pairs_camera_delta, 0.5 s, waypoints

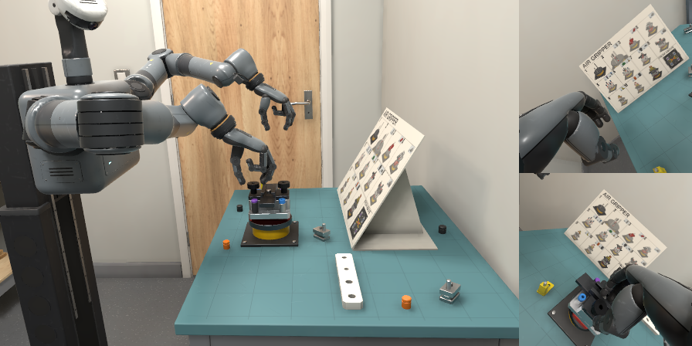R -17 13 1068, 6 96 28, 99 -9 7, 35, tips 17 21 124, 26 72 125, 6 72 125, -13 40 66. L 54 -148 1349, 6 96 28, -99 3 11, 41, tips 17 -18 124, 26 -76 125, 6 -76 125, -13 -40 66. Base. Camera 467, -6 -96 -28

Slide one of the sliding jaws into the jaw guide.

R: position x=-2 y=-19 z=-5 grip=+1 thumb thumb_x=+0 thumb_y=+0 thumb_z=+0 index index_x=+0 index_y=+0 index_z=+0 middle middle_x=+0 middle_y=+0 middle_z=+0 ring ring_x=+0 ring_y=+0 ring_z=+0 | L: position x=+0 y=+0 z=+0 grip=-1 thumb thumb_x=+0 thumb_y=+0 thumb_z=+0 index index_x=+0 index_y=+0 index_z=+0 middle middle_x=+0 middle_y=+0 middle_z=+0 ring ring_x=+0 ring_y=+0 ring_z=+0
